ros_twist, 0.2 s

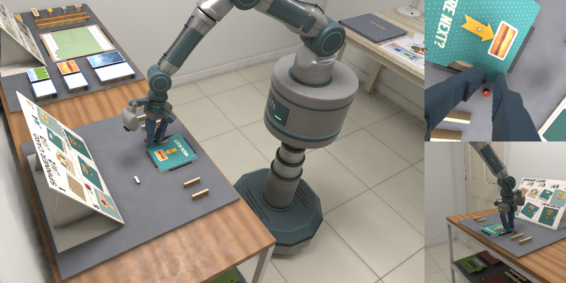R 698 -3 44, 19 8 -98, 94 26 20, 21. Base. Camera 940 913 933, -35 -64 -68, -91 42 7

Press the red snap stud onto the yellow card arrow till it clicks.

twist: {linear: {x: 0.052, y: -0.113, z: -0.006}, angular: {x: -0.02, y: -0.29, z: 0.33}}
gripper: {position: 0.021}
cmd_vel: {linear: {x: 0.000, y: 0.000}, angular: {z: 0.00}}
